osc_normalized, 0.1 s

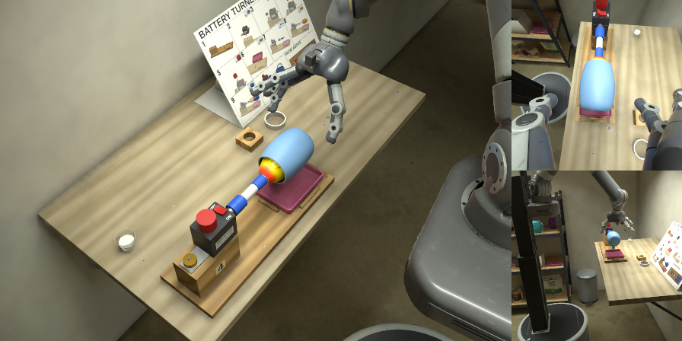R 513 -202 223, 7 60 -80, 99 -11 0, 140, tips 0 -83 177, 30 124 157, 0 80 179, -30 125 157. Base. Camera 139 567 1056, 35 -53 -77, -85 -52 -3

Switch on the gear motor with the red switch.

[-0.012, 0.125, 0.013, -0.071, 0.020, 0.001, -0.65, 0.000, 0.024, 0.000, 0.000, 0.000, 0.000, 0.000, -0.033, 0.000, 0.000, 0.000, 0.000, 0.000, 0.000, 0.000]
